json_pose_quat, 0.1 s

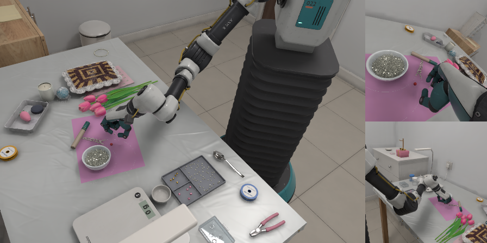R 426 -597 27, 12 -8 -99, -19 -98 5, 9, tips 17 30 106, 18 64 108, 6 43 74, -10 40 66, -21 39 59. Camera 1093 -305 817, -71 -7 -70, -17 98 8
{"arm": {"position": [0.426, -0.597, 0.027], "rotation": [0.033, 0.993, -0.094, 0.066], "gripper": 0.009, "thumb": [0.017, 0.030, 0.106], "index": [0.018, 0.064, 0.108], "middle": [0.006, 0.043, 0.074], "ring": [-0.010, 0.040, 0.066], "little": [-0.021, 0.039, 0.059]}}

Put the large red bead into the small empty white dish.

{"arm": {"position": [0.438, -0.596, 0.025], "rotation": [0.034, 0.992, -0.100, 0.075], "index": [0.017, 0.064, 0.108]}}
